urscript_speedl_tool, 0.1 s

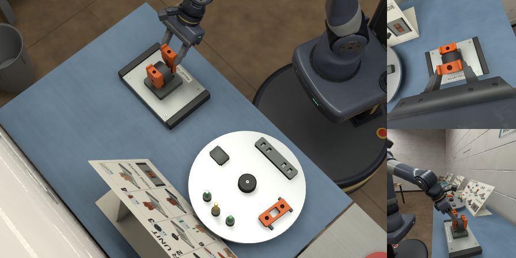R -97 1376 825, -40 84 -36, -67 0 75, 50. Base. Camera 1482, -2 92 40, 100 2 0

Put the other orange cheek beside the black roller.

speedl(in_tool([-0.014, 0.001, 0.037, 0.00, 0.00, 0.00]), a=5)
rq_move(163)
set_base([0.000, 0.000, 0.00])
